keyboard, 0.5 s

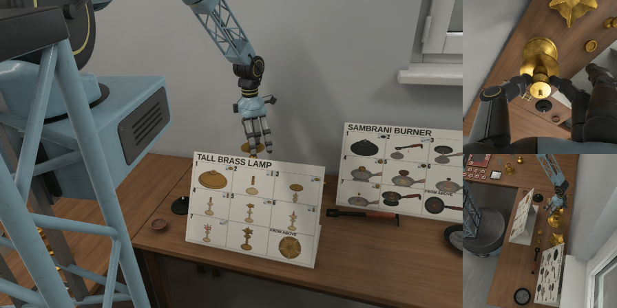R 36 599 1133, 0 100 0, 29 0 -96, 32, tips 0 -28 176, 30 94 176, 0 28 178, -30 95 176. Camera 805, -4 50 86, 100 7 0

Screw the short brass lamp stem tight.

> z14 thumb 0 -10 1 index 0 20 -11 middle 0 8 1 ring 0 20 -11
